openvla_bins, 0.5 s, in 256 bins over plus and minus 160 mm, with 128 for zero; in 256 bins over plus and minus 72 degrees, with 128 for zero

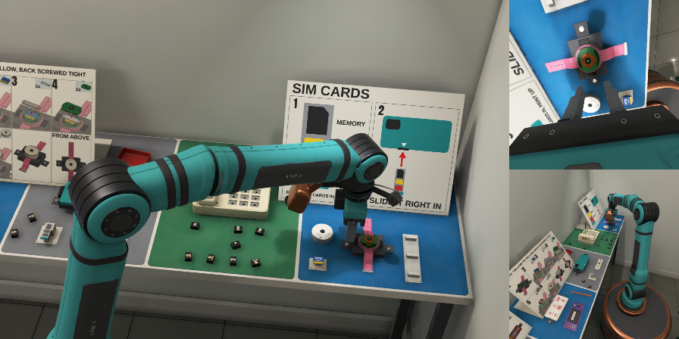R 221 138 1678, -2 72 69, -10 68 -72, 36. Camera 1312, 2 -72 -69

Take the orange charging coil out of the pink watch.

159 135 129 128 128 128 84
